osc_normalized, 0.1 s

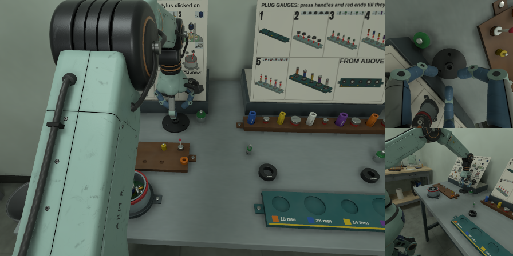R 613 -26 937, -1 0 -100, -52 85 1, 40, tips 0 -32 136, 22 13 132, -22 13 133. Base. Camera 27 -127 1467, 69 6 -72, 6 -100 -2

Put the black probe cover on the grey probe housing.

[0.002, -0.002, -0.040, 0.000, 0.000, 0.000, 0.48, 0.000, 0.000, 0.000, 0.000, 0.000, 0.000, 0.000, 0.000, 0.000, 0.000, 0.000, 0.000]
